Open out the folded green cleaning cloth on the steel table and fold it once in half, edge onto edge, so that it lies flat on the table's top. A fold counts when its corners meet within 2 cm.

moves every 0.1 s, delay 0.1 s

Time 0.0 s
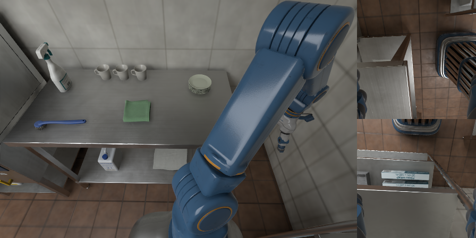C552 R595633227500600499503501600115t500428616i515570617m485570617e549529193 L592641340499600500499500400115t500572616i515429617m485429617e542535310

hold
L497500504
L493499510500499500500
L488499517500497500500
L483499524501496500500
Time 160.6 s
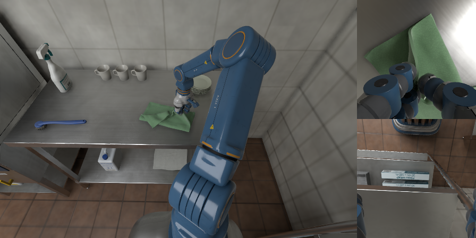C552 R595634227500600499504501600115t500428616i515570617m485570617e550529193 L502661386496600498430496428000t500513617i515491620m484494619e536558337

L506502504501503500500
L507502505501504499500
L507503506501505499500
L507504507501505499500
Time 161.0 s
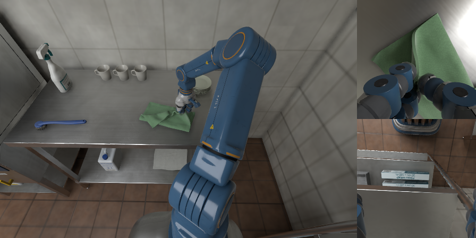C552 R595634227500600499503501600115t500428616i515570617m485570617e550529193 L506662389497600500425498433000t500513617i515491620m484494619e536558338

L508505507501505499500
L508506507501506499500
L508507507501506498500
L508507507501504498500
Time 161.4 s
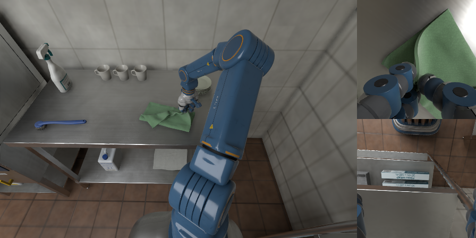C552 R595634227500600499504501600115t500428616i515570617m485570617e549529193 L509665392499600501421500439000t500513617i515491620m484494619e536561339

L506508506501504498500
L506508506502504498500
L505507506502504498500
L504506504501504499500
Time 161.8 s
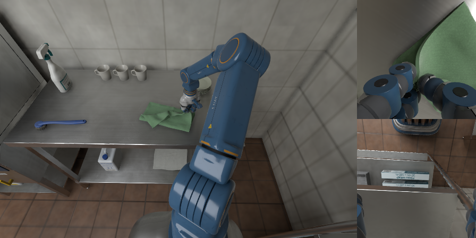C552 R595634227500600499504501600115t500428616i515570617m485570617e549529193 L512668394502600503417504444000t500513617i515491620m484494619e536563341

L503505503
L503504503501501499500
L501502502501501499500
hold
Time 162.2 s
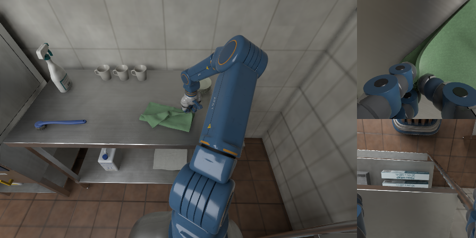C552 R595634227500600499503501600115t500428616i515570617m485570617e549529193 L513670395503600504416505447000t500513617i515491620m484494619e535565341

hold
hold
L502502501498501502500
L504505503497502503500
L505507504497503504500
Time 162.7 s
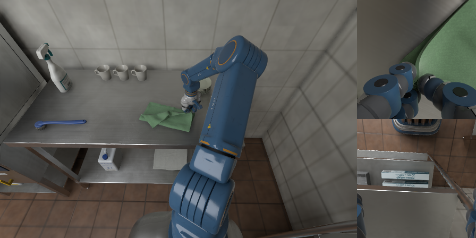C552 R595634227500600499504501600115t500428616i515570617m485570617e550529193 L513671396502600502415503448000t500513617i515491620m484494619e537567342

L505507504497503504500
L504506503497503504500
L503506503498502505500
L503508503498501505500
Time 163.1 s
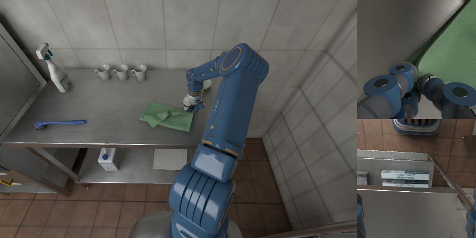C552 R595634227500600499503501600115t500428616i515570617m485570617e550529193 L515674397495600498413495451000t500513617i515491620m484494619e541572343

L503508503498501504500
L502504502
L501501500499501501500
hold
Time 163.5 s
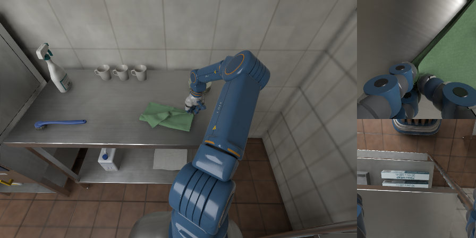C552 R595634227500600499503501600115t500428616i515570617m485570617e549529193 L516676398490599496413489453000t500513617i515491620m484494619e543576343

L500500500500500500500
Lt500501499m501496502
L502499502t500507498i500492497m501486497
L504498503t500515498i500486497m501477494
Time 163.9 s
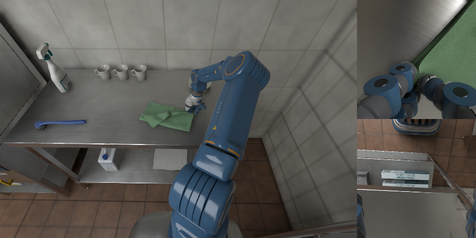C552 R595634227500600499504501600115t500428616i515570617m485570617e550529193 L517676399490599495412489453000t500514616i515491620m485492619e543576343

L506496504t500518499i500481498m500476496
L507492504t500513501m500482500
L505487502501499499500t500507501i500488500m500491502
L502483500502497498500m500497502
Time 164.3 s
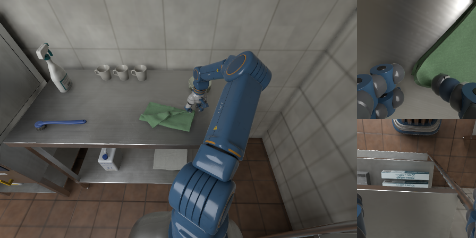C552 R595634227500600499503501600115t500428616i515570617m485570617e549529193 L519673400490599496413490452033t500529616i515475618m485472616e543575342

L500482499502496497500
L499483499502496496500e498487495
L497487499502496497500
L496490499501495498500
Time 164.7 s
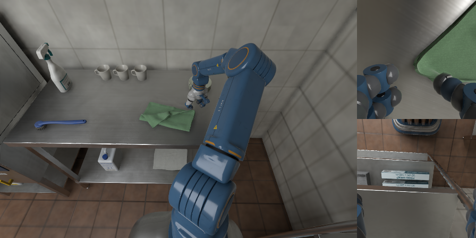C552 R595634227500600499504501600115t500428616i515570617m485570617e549529193 L519665400495600499415495447036t500530616i515472617m485472617e542568340

L492492497501494499500
L488492495501494499500
L486493493501495499500
L484493492501495499500
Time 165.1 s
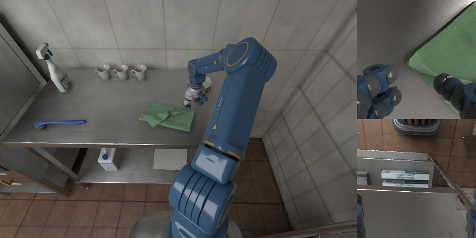C552 R595634227500600499503501600115t500428616i515570617m485570617e549529193 L515662398497600500420498440036t500530616i515472617m485472617e540564339

L483495491501495499500
L483497492500495499500
L486499494500497499500
L490500495500498499500
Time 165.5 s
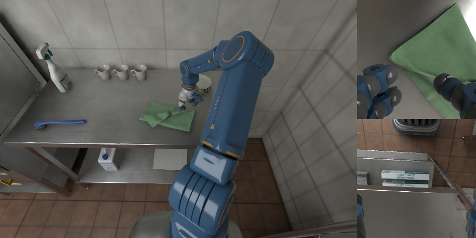C552 R595634227500600499504501600115t500428616i515570617m485570617e549529193 L508661395499600501424500434036t500530616i515472617m485472617e536561339

L494500497
L498500499
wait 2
L496500499501498500500t500494500i500506500m500505500
L491500498501496500500t500489500i500511500m500511500
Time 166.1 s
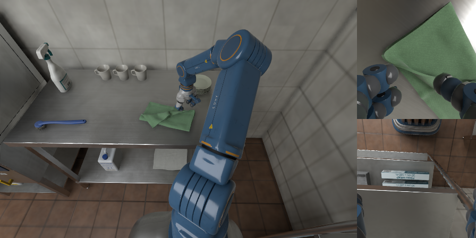C552 R595634227500600499504501600115t500428616i515570617m485570617e549529193 L506661394499600501425500433036t500530616i515472617m485472617e535560339

L485500495501493499500t500488500i500512500m500512500
L480501493501490499500t500489500i500512500m500512500
L476501493502488499500t500497499i500503499m500503499
L474502492502487498500t500498499i500503499m500502499
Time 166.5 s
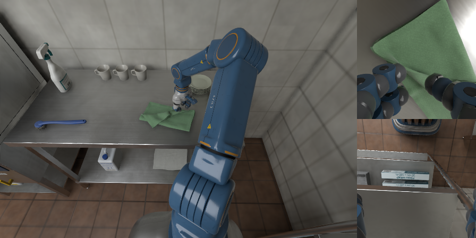C552 R595634227500600499504501600115t500428616i515570617m485570617e549529193 L499661391500600503434502425013t500518616i515483618m485483618e531559340

L473502492502487498500t500498499i500502499m500502499
L473503492502487499500t500495498i500504499m500504499e489502504
L472503491502487499500t500499500i500501500m500502500
L472503490503487498500t500498499i500502499m500501499
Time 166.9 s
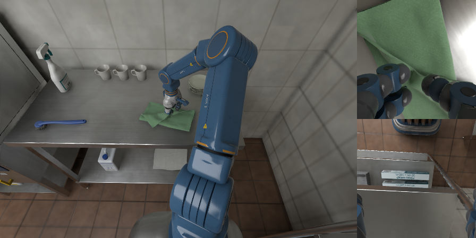C552 R595634227500600499504501600115t500428616i515570617m485570617e549529193 L485662387502600506454506412007t500515615i515486617m485485617e525559341

L472503491504487498500t500500501i500501501m500501501
L471505491504487499500t500499500i500501500m500501500
L472507492504487499500t500497499i500503499m500503499
L474508493503487499500t500500501i500501500m500501500
